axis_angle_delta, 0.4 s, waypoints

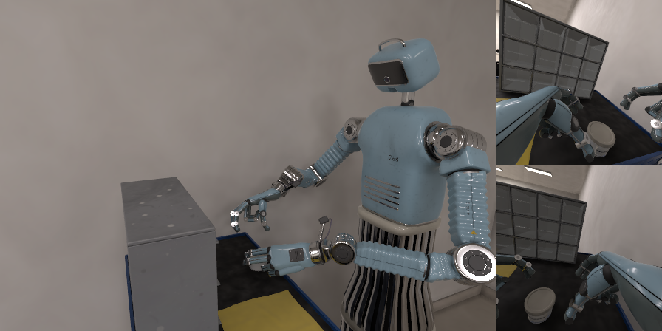R 480 -182 103, 16 44 -88, 96 -27 4, 87, tips 17 38 127, 26 142 128, 7 142 127, -9 63 71, -21 61 62. L 502 -37 68, -7 -81 -59, -99 12 -5, 92, tips 16 -34 127, 26 -143 127, 6 -143 127, -9 -63 72, -21 -61 62. Camera 892 734 564, -39 -89 -23, -92 40 0

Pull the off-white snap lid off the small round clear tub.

right position: 0.8 3.7 -1.9; rotation: 0.27 0.96 -0.01 3.8; gripper: 8.4; thumb: 0.0 0.1 0.0; index: 0.0 -0.2 0.0; middle: 0.0 -0.2 0.0; ring: 0.0 0.0 0.0; little: 0.0 0.0 0.1
left position: -0.9 -5.5 -4.0; rotation: -0.37 -0.92 -0.11 0.4; gripper: 9.2; thumb: 0.0 0.0 0.0; index: 0.0 0.0 0.0; middle: 0.0 0.0 0.0; ring: 0.0 0.0 0.0; little: 0.1 0.0 0.0
